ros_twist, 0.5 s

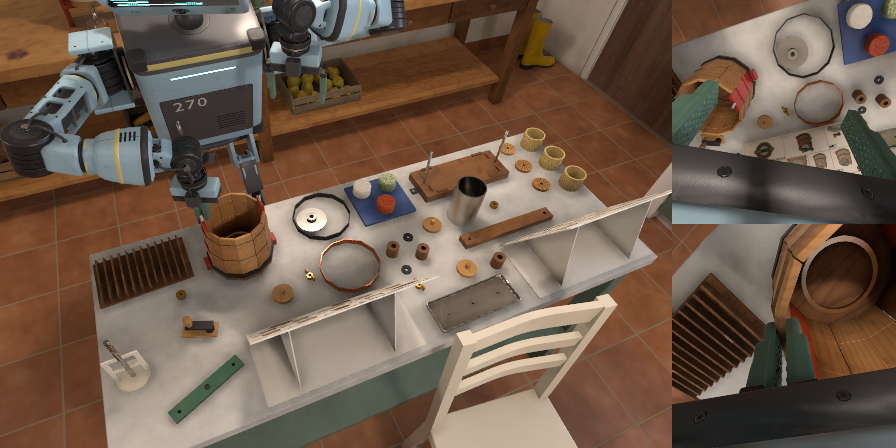R 418 -106 167, 0 0 -100, 43 90 0, 6. L 361 186 429, 0 0 -100, 49 87 0, 110. Base. Camera 1258 -109 1094, -57 26 -78, 39 92 3

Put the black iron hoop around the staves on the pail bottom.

right_twist: {linear: {x: -0.002, y: -0.001, z: 0.018}, angular: {x: 0.00, y: 0.00, z: 0.00}}
right_gripper: {position: 0.024}
left_twist: {linear: {x: 0.002, y: 0.006, z: -0.014}, angular: {x: 0.00, y: 0.00, z: 0.14}}
left_gripper: {position: 0.070}
cmd_vel: {linear: {x: 0.000, y: 0.000}, angular: {z: 0.000}}
